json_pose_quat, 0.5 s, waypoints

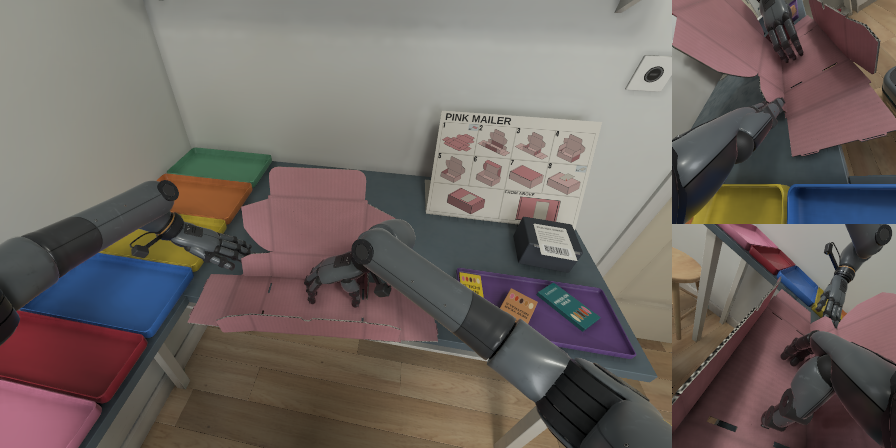R 560 82 798, 1 2 -100, 4 100 2, 81, tips 17 -2 123, 28 95 125, 6 96 125, -17 95 121. L 603 401 796, -2 6 -100, -40 92 7, 28, tips 58 -103 74, 33 -143 97, 6 -153 101, -22 -144 97. Base. Head 9 41. Camera 129 11 1404, 75 11 -66, 15 -99 0
{"right": {"position": [0.560, 0.082, 0.798], "rotation": [0.006, 0.021, 1.000, 0.008], "gripper": 0.081, "thumb": [0.017, -0.002, 0.123], "index": [0.028, 0.095, 0.125], "middle": [0.006, 0.096, 0.125], "ring": [-0.017, 0.095, 0.121]}, "left": {"position": [0.603, 0.401, 0.796], "rotation": [0.003, 0.202, -0.979, -0.033], "gripper": 0.028, "thumb": [0.058, -0.103, 0.074], "index": [0.033, -0.143, 0.097], "middle": [0.006, -0.153, 0.101], "ring": [-0.022, -0.144, 0.097]}, "base": [0.000, 0.000, 0.000], "head": [0.150, 0.720]}

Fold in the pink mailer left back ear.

{"right": {"position": [0.559, 0.080, 0.783], "rotation": [-0.001, 0.022, 1.000, -0.003], "gripper": 0.082, "thumb": [0.017, 0.000, 0.124], "index": [0.027, 0.094, 0.124], "middle": [0.006, 0.103, 0.126]}, "left": {"position": [0.560, 0.394, 0.806], "rotation": [0.018, 0.263, -0.962, -0.068], "thumb": [0.058, -0.104, 0.074], "index": [0.033, -0.142, 0.096]}, "head": [0.151, 0.720]}
